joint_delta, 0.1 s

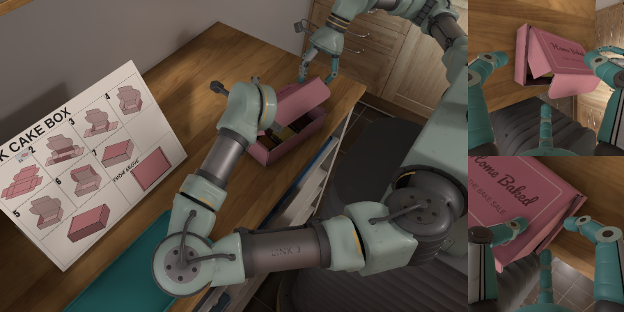R joints 79 58 -66 119 -106 92 -46, 439 -177 990, 9 49 -86, -15 -85 -50, 56, tips 0 -36 147, 31 18 147, -31 18 146. L joints 83 50 -60 132 -118 86 0, 441 94 1063, 35 -58 -74, 41 -62 67, 108, tips 0 62 147, 54 -31 147, -54 -31 146. Torso joints 324. Base. Camera 103 619 1686, 37 -50 -78, -79 -61 1

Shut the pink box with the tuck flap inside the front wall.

R500500499501500501499498t500503499i500500500m499500500 L589413454528410627670501t500500500i500500500m500500500 B500500500
